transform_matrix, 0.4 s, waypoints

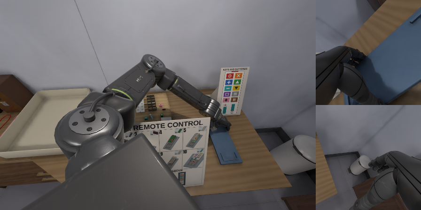R 505 -161 380, 0 0 -100, 100 0 0, 81, tips 13 -10 103, 18 89 104, 3 89 105, -11 90 102, -24 88 86. L 550 135 10, 0 1 -100, -84 55 0, 81, tips 13 14 102, 17 -94 101, 4 -94 103, -11 -94 100, -24 -87 86. Base. Head 53 49. Camera 99 62 599, 39 52 -76, 80 -61 0
right matrix: 0.001 1.000 -0.001 0.505 1.000 -0.001 0.000 -0.161 0.000 -0.001 -1.000 0.380; gripper: 0.081; thumb: 0.013 -0.010 0.103; index: 0.018 0.089 0.104; middle: 0.003 0.089 0.105; ring: -0.011 0.090 0.102; little: -0.024 0.088 0.086
left matrix: -0.548 -0.837 -0.001 0.550 -0.837 0.548 0.006 0.135 -0.004 0.004 -1.000 0.010; gripper: 0.081; thumb: 0.013 0.014 0.102; index: 0.017 -0.094 0.101; middle: 0.004 -0.094 0.103; ring: -0.011 -0.094 0.100; little: -0.024 -0.087 0.086
base: 0.000 0.000 0.000
head: 0.920 0.861

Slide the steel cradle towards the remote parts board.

right matrix: 0.001 1.000 -0.003 0.506 1.000 -0.001 0.000 -0.162 0.000 -0.003 -1.000 0.379
left matrix: -0.546 -0.838 -0.001 0.535 -0.838 0.546 0.007 0.146 -0.005 0.004 -1.000 0.008; thumb: 0.013 -0.015 0.106; index: 0.017 -0.076 0.107; middle: 0.004 -0.086 0.104; ring: -0.011 -0.090 0.102
